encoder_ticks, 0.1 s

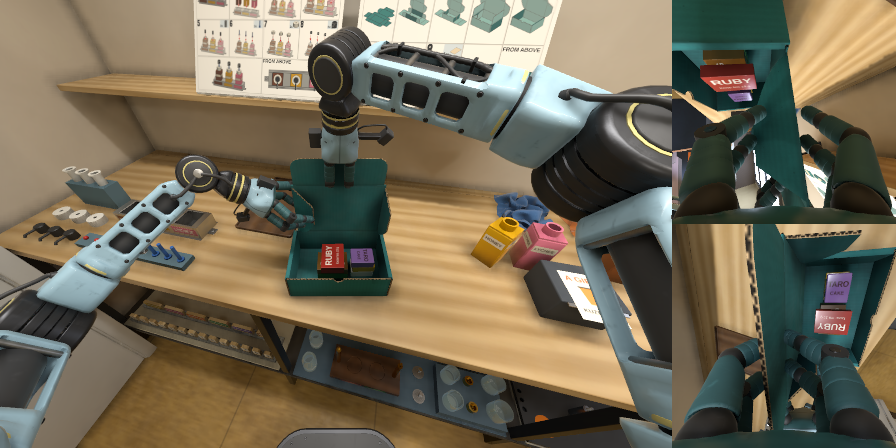R joints 117 9 -98 69 103 -89 -121, 553 -7 233, 26 0 -97, -97 1 -26, 0, tips 18 -7 130, 19 5 131, -19 6 130, -19 -6 130. L joints 56 44 -44 97 -81 66 43, 548 79 154, 22 -79 -57, 97 16 16, 35, tips 19 25 131, 19 -26 131, -19 -40 131, -19 26 131. Torso joints 569. Base. Head 0 43. Camera 137 1 495, 73 0 -68, 0 -100 0
3378,2154,937,2832,3217,1036,675,0,18,-7,130,19,5,131,-19,6,130,-19,-6,130,2687,2549,1545,3152,1126,2794,2534,35,19,25,131,19,-26,131,-19,-40,131,-19,26,131,569,0,0,2048,2047,2537

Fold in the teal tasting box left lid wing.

3379,2154,937,2833,3217,1036,678,0,18,24,109,19,-37,91,-19,-34,95,-19,34,94,2690,2541,1539,3151,1118,2789,2542,26,19,20,131,19,-20,131,-19,-40,131,-19,20,131,569,0,0,2048,2046,2537
